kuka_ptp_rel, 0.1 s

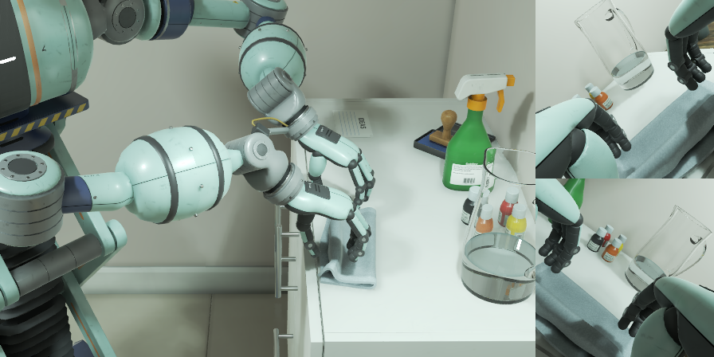R joints 80 -11 -94 71 -133 50 -129, 529 281 51, 9 11 -99, 69 71 15, 41, tips 15 19 124, 21 74 126, 4 74 125, -13 74 122. L joints 0 77 -15 135 26 -77 79, 445 397 47, 13 6 -99, -89 -44 -14, 40, tips 15 -19 124, 21 -75 126, 4 -75 125, -12 -75 122. Torso joints 341. Camera 1137 -483 765, -60 61 -52, 71 70 0

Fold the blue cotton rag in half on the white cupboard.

R: PTP_REL {A1 0.31, A2 0.07, A3 0.16, A4 0.23, A5 0.27, A6 0.24, A7 -0.03}
R: GRIP(40.5)
L: PTP_REL {A1 0.24, A2 0.22, A3 0.23, A4 0.25, A5 0.50, A6 -0.30, A7 -0.04}
